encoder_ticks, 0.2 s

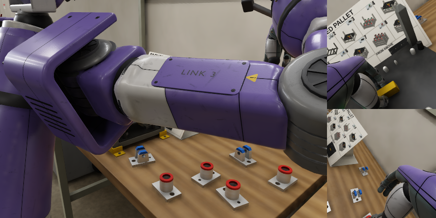R joints 138 92 -86 115 97 -81 9, 404 -372 305, 0 0 -100, 96 29 0, 47, tips 15 16 125, 24 78 126, 7 78 126, -10 41 66. L joints 108 68 -98 131 48 -59 61, 450 182 106, 3 -2 -100, -97 25 -3, 11, tips 14 -35 124, 23 -60 125, 6 -61 125, -10 -43 55. Torso joints 465. Base. Camera -201 -508 451, 75 55 -36, 59 -81 0
3613,3091,1072,3361,3153,1129,2151,47,15,16,125,24,78,126,7,78,126,-10,41,66,3280,2819,933,3542,2597,1374,2743,11,14,-35,124,23,-60,125,6,-61,125,-10,-43,55,465,0,0,2048

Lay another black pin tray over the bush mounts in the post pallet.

3574,3053,1048,3357,3111,1187,2212,52,15,13,125,24,81,126,7,80,126,-10,41,66,3280,2819,933,3540,2597,1375,2742,9,14,-34,124,23,-61,125,6,-62,125,-10,-43,55,465,0,0,2048
